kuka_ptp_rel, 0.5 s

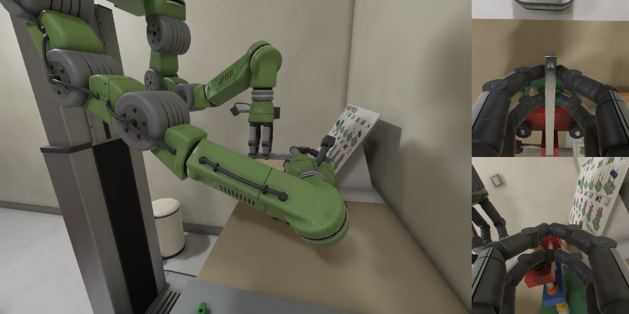R joints 6 19 33 19 131 -123 43, 550 0 176, -5 100 3, 94 6 -34, 0, tips 18 -6 144, 18 5 143, -18 11 146, -18 -13 146. L joints -21 -28 85 55 116 154 47, 423 58 167, -5 -1 -100, -1 100 -1, 5, tips 19 10 146, 18 -11 146, -18 -10 146, -18 11 146. Torso joints 737. Base. Camera 543 -552 345, -30 91 -28, 95 29 -6

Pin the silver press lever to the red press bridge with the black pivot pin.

R: PTP_REL {A1 -0.94, A2 -0.06, A3 -0.27, A4 0.26, A5 -0.52, A6 1.38, A7 -0.87}
L: PTP_REL {A1 0.02, A2 -0.08, A3 0.03, A4 0.06, A5 0.00, A6 0.01, A7 -0.02}
L: GRIP(0.0)
